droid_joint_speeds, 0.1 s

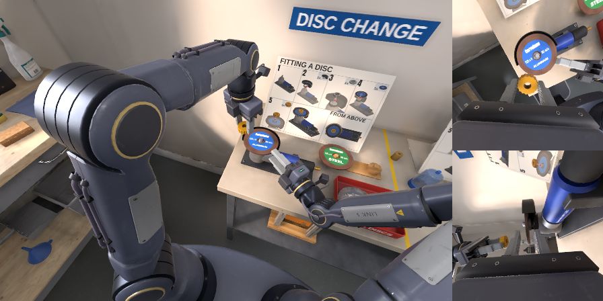R joints 21 46 23 133 134 61 -113, 472 -22 107, 70 72 1, 0 1 -100, 30. L joints -52 28 -42 84 3 70 156, 487 93 206, 13 -10 -99, -58 -81 1, 43. Torso joints 464. Camera 46 22 623, 61 18 -77, 29 -96 0

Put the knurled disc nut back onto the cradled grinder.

[0.38, -0.54, -0.10, 0.34, -0.53, -0.11, 0.39, 0.73, 0.18, 0.79, 0.07, -0.75, 0.26, 0.47, 0.48, 0.71, 0.000]
